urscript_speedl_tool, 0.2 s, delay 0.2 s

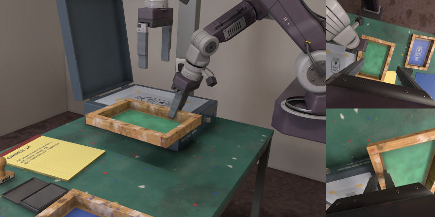R 55 396 1067, -29 94 18, -54 0 -84, 22. L -16 197 953, 0 100 0, -50 0 -86, 110. Camera 550, 1 34 94, 100 -4 0

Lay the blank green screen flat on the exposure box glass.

speedl(in_tool([-0.116, -0.201, 0.030, -0.02, 0.00, -0.06]), a=5) # right
rq_move(255) # right
speedl(in_tool([-0.001, -0.002, 0.000, 0.00, 0.00, 0.00]), a=5) # left
rq_move(0) # left
